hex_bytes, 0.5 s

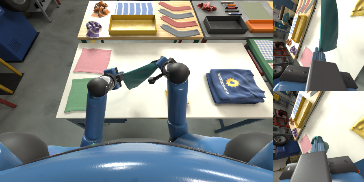R 124 504 428, -10 66 74, 71 57 -42, 3. L -84 544 394, 27 63 73, 21 70 -68, 3. Base. Head 0 62. Camera 1662, 0 88 47, 100 0 0

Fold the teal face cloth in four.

73A8BE7DD7B775CC5DFFF72F7CA78A78B70A8EDFFF800800800800800
